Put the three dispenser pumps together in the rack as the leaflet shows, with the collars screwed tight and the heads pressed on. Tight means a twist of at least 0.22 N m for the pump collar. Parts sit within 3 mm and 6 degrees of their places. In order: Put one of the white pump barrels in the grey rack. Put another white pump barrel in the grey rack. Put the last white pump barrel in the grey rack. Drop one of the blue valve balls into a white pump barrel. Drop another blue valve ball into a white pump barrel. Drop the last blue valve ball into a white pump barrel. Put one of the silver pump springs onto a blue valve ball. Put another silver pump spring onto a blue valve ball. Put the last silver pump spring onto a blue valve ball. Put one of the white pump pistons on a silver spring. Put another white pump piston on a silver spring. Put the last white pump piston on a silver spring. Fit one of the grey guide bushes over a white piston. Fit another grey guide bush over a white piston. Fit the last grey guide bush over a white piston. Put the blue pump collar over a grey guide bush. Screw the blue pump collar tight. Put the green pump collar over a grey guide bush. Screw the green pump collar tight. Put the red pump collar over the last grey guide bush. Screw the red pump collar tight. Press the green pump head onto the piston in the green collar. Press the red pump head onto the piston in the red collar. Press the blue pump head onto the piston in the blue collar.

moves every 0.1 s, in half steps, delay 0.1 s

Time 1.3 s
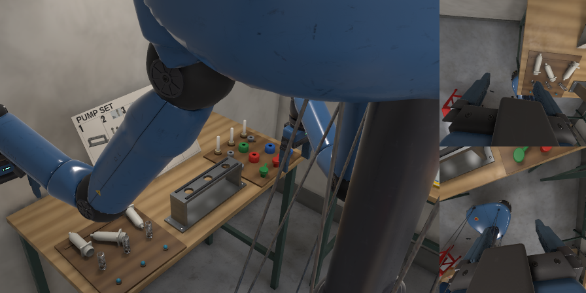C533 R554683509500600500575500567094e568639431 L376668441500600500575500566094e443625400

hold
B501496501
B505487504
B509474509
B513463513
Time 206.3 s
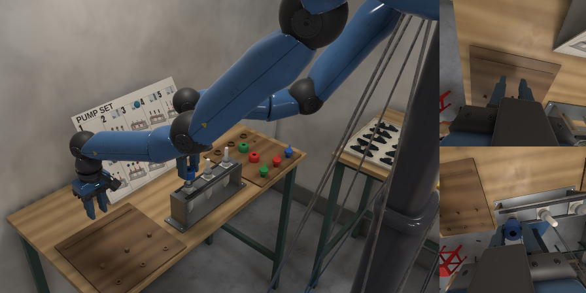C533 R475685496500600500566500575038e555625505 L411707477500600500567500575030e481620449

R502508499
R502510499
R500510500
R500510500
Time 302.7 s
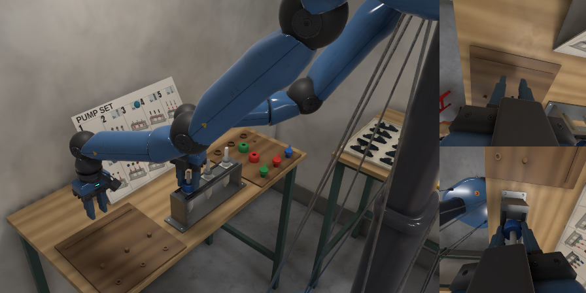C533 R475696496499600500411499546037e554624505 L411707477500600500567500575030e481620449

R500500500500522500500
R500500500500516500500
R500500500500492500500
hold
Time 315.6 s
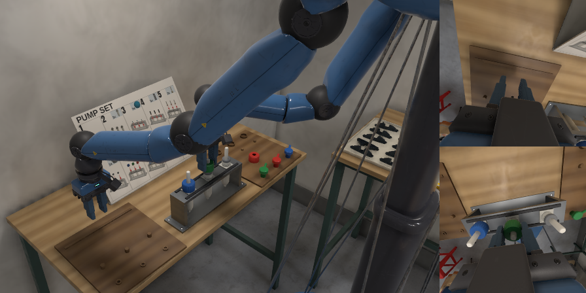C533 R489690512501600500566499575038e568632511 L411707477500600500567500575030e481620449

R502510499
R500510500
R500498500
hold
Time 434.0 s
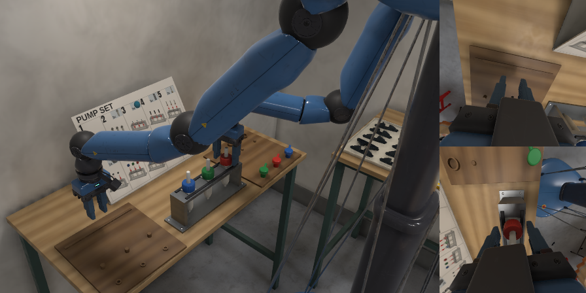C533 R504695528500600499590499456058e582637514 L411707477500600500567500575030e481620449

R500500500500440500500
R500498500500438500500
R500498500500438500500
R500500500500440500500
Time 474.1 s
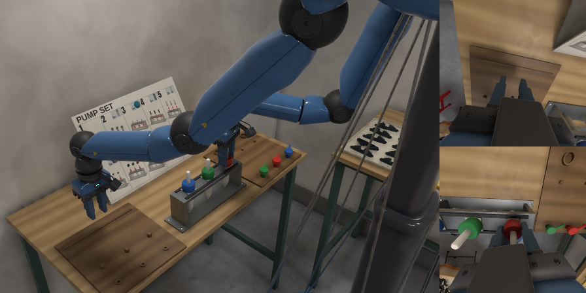C533 R504696528502600500559499580038e582637514 L411707477500600500567500575030e481620449

R500500500500578500500
R500500500500578500500
R500500500500578500500
R500500500500578500500
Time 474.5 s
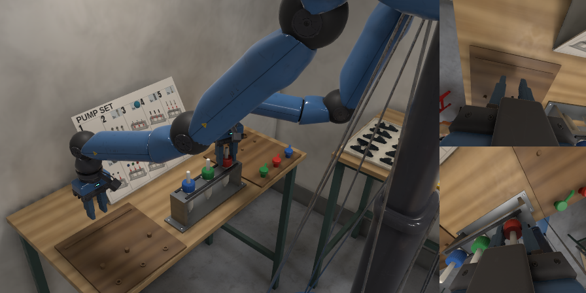C533 R503696528502600500594499533038e582637514 L411707477500600500567500575030e481620449

R500500500500578500500
R500500500500580500500
R500500500500580500500
R500500500502578499500
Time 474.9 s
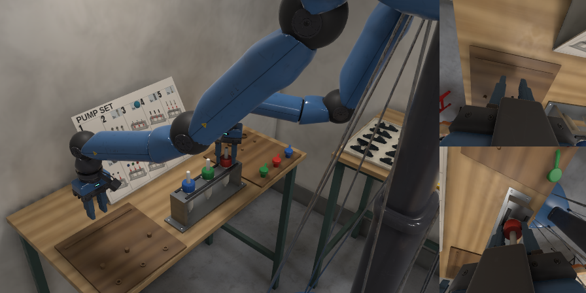C533 R503696528501600499596498474038e582637514 L411707477500600500567500575030e481620449

R500500500502578499500
R500500500500578500500
R500500500500578500500
R500500500500578500500
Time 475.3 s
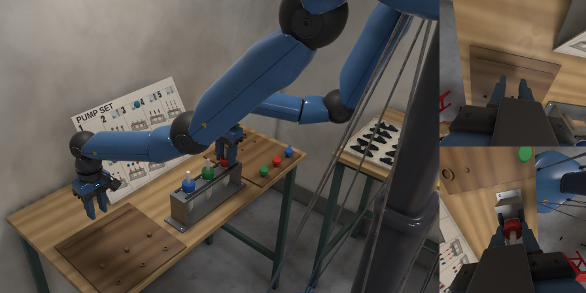C533 R503696528501600498565498424038e582637514 L411707477500600500567500575030e481620449

R500500500500568500500
R500500500500538500500
hold
hold
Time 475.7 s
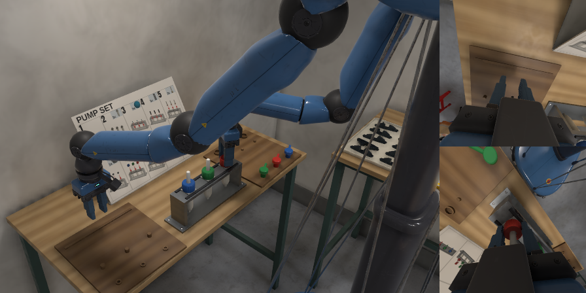C533 R503696528500600498531498405038e582637514 L411707477500600500567500575030e481620449

R500500500500500500520
hold
hold
hold
hold
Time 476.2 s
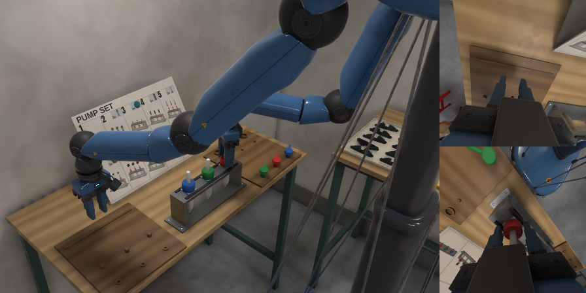C533 R503696528500600498531498405058e582637514 L411707477500600500567500575030e481620449

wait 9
R500498500500500500496
hold
R500500500
hold
R500500500500500500496
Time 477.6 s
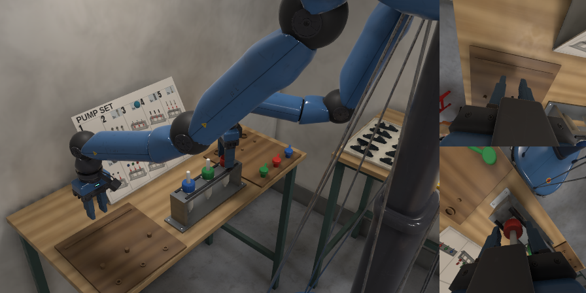C533 R503696528500600498531498405054e582637514 L411707477500600500567500575030e481620449

hold
R502498499500500500496
hold
R501500502500500500496
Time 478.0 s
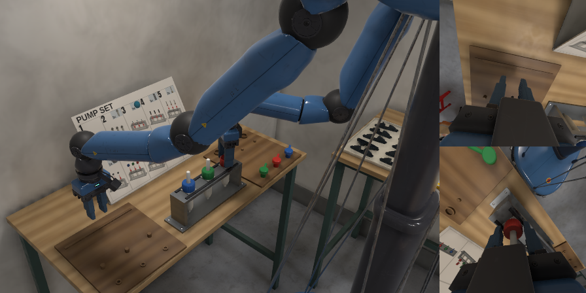C533 R503696528500600498531498405046e582637514 L411707477500600500567500575030e481620449

hold
R500500500500500500496
hold
R500500500500500500496
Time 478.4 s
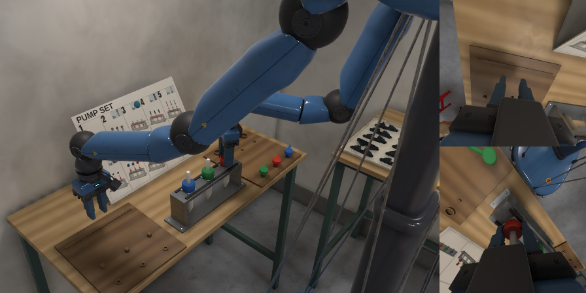C533 R504696528500600498531498405038e582637514 L411707477500600500567500575030e481620449

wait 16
R500500500500500500520
hold
hold
hold
hold
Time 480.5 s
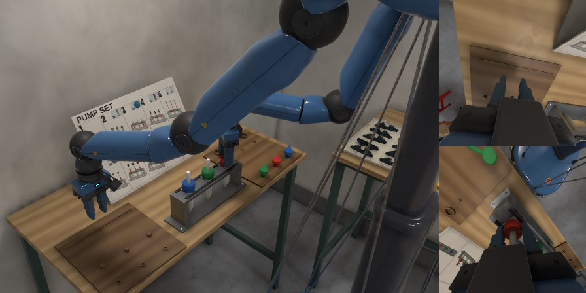C533 R503696528500600498531498405042e582637514 L411707477500600500567500575030e481620449

hold
hold
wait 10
R500498500500492500500
R500498500500470500500
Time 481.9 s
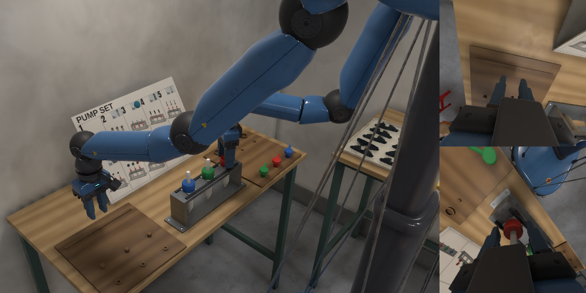C533 R503696528500600498531498405058e582637514 L411707477500600500567500575030e481620449

R500500500500448500500
R502500499500440500500
R502500499500440503500
R500500500500440503500
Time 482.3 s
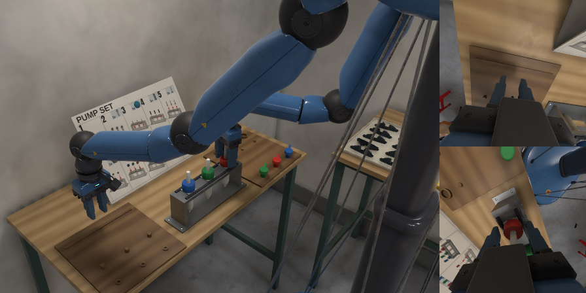C533 R503696528501600498565498424058e582637514 L411707477500600500567500575030e481620449

R501500502500440500500
R501498502500440500500
R502500499500440500500
R502500499500440500500
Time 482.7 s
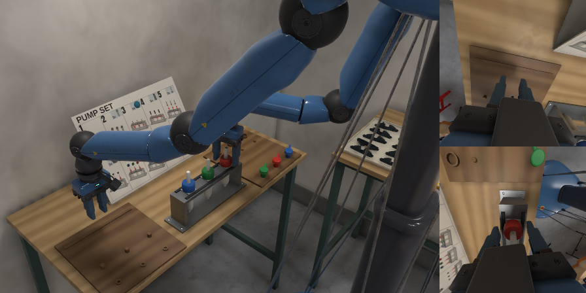C533 R503696528501600498592498461058e582637514 L411707477500600500567500575030e481620449

R500500500498440501500
R500498500498440501500
R500498500501438502500
R500500500501438502500
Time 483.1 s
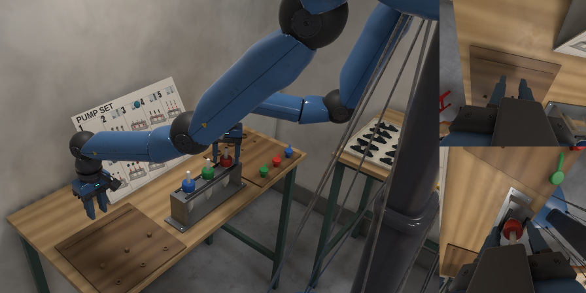C533 R503696528501600498600499506058e582637514 L411707477500600500567500575030e481620449

R500500500500440500500
R500500500500440500500
R500500500500440500500
R500500500498440501500
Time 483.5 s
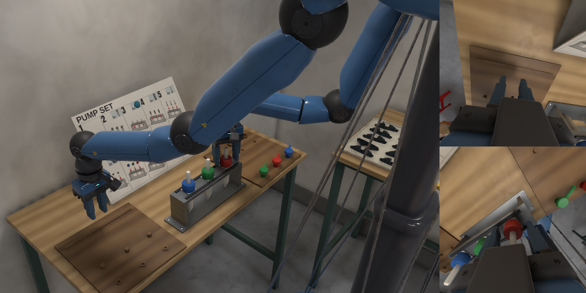C533 R503696528501600499586499551058e582637514 L411707477500600500567500575030e481620449

R500498500498440501500
R502498499501440502500
R502500499501440502500
R500500500500440500500
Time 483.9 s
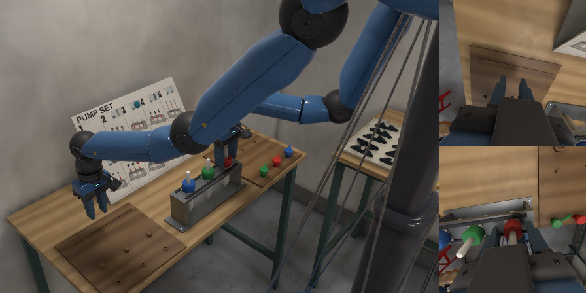C533 R503696528501600500554500584058e582637514 L411707477500600500567500575030e481620449

R500500500500440500500
R500500500500440500500
R500500500498440501500
R500498500498438501500
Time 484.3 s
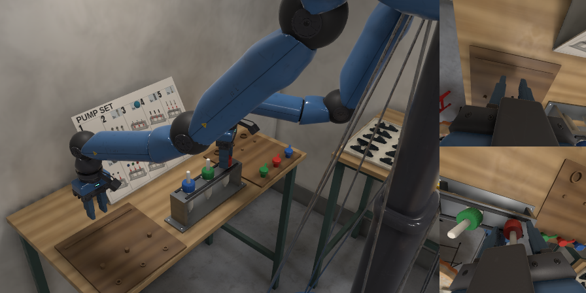C533 R503696528501600500511500599058e582637514 L411707477500600500567500575030e481620449

R501498502501440502500
R501500502501448502500
R502500499500470500500
hold
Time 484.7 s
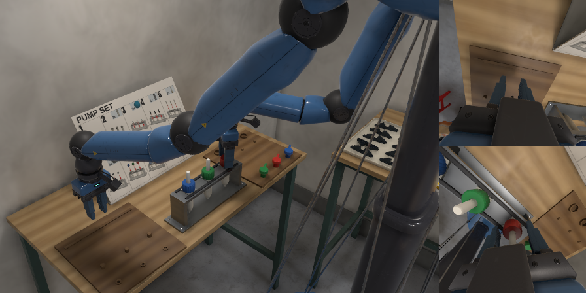C533 R503696528500600500471500596058e582637514 L411707477500600500567500575030e481620449

hold
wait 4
R500500500500500500496
hold
hold
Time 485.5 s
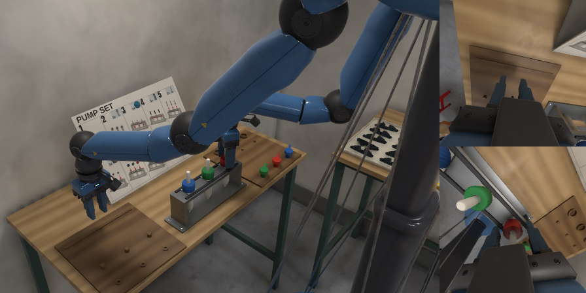C533 R503696528500600500469501595056e582637514 L411707477500600500567500575030e481620449

R500498500500500500496
hold
R500500500500500500496
hold
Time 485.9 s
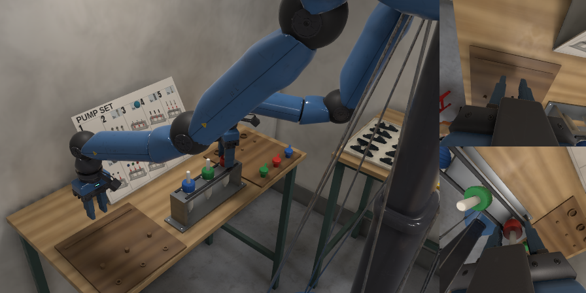C533 R503696528500600500469501595046e582637514 L411707477500600500567500575030e481620449

R500500500500500500496
hold
R500498500500500500496
hold
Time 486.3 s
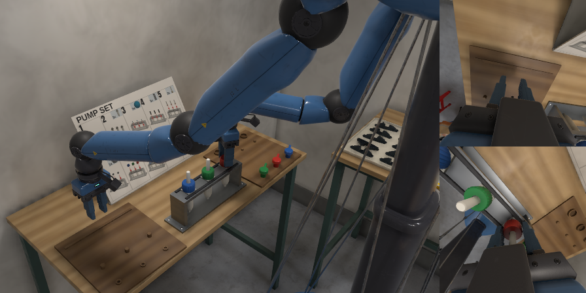C533 R503696528500600499469501595038e582637514 L411707477500600500567500575030e481620449

R500500500500500500496
hold
hold
hold
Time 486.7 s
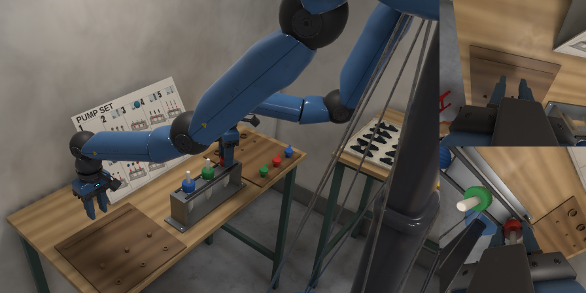C533 R503696528500600499469501595038e582637514 L411707477500600500567500575030e481620449

hold
hold
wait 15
R500500500500504500500
R500500500500516500500
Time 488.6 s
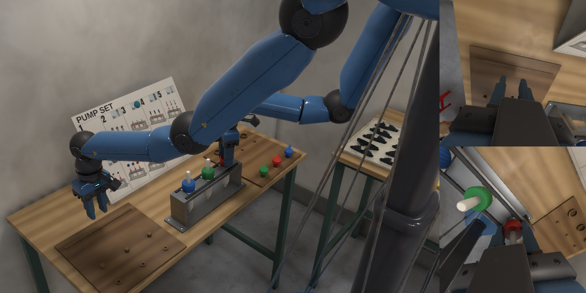C533 R503696528500600499470501595038e582637514 L411707477500600500567500575030e481620449

R500500500500526500500
R500500500500530500500
R501500502500530500500
R501500502500530500500
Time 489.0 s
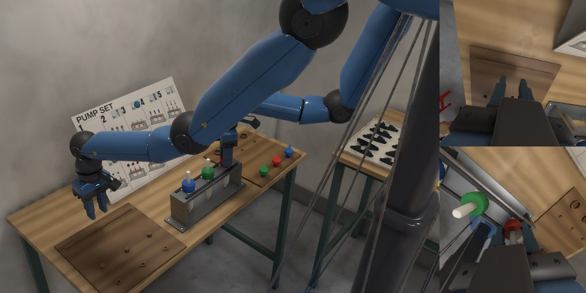C533 R503696528501600499488501599038e582637514 L411707477500600500567500575030e481620449

R500500500500530500500
R500500500500530500500
R500500500500530500500
R500500500500530500500
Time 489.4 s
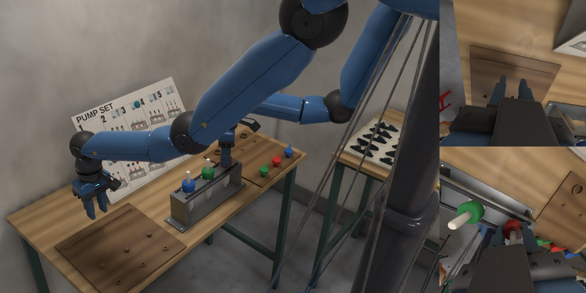C533 R503696528500600499512501599038e582637514 L411707477500600500567500575030e481620449

R500500500502530499500
R500500500500530500500
R500500500500530500500
R500500500500530500500
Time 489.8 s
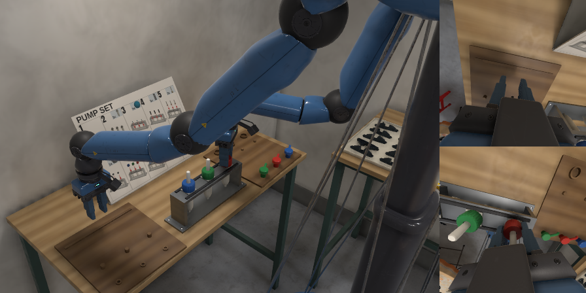C533 R503696528501600499534500594038e582637514 L411707477500600500567500575030e481620449

R500500500500530500500
R500500500500530500500
R500500500500530500500
R500500500500530500500
